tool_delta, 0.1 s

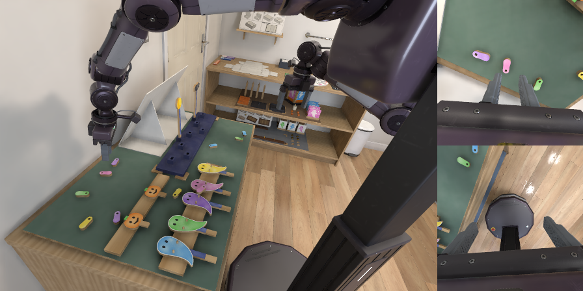R 337 344 826, 0 100 0, 94 0 33, 110. L -319 479 583, -12 99 -1, 19 1 -98, 28. Base. Camera 1383, 6 57 82, 99 -11 0

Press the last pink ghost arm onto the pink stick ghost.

R500500500500500500500 L477493508499497505500 B500500500
